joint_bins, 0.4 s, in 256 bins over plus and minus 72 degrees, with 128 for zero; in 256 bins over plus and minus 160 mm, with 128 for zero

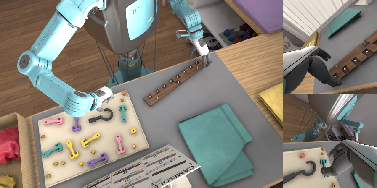R joints -22 58 32 111 101 -99 -87, 267 -414 133, 0 1 -100, -10 100 1, 31, tips 16 15 125, 16 79 126, 7 44 73. L joints 19 15 -38 118 2 -85 30, 433 84 61, 0 -1 -100, -98 20 0, 79, tips 15 -1 125, 21 -94 126, 4 -94 125. Torso joints 319. Base. Camera 651 -587 880, -34 35 -87, 77 63 -5

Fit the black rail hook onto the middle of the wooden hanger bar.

121 143 121 120 133 127 97 84 128 126 128 128 130 128 128 128 130 128 128 128 127 128 129 128 207 128 130 127 128 130 128 128 128 128 128 128 128 128
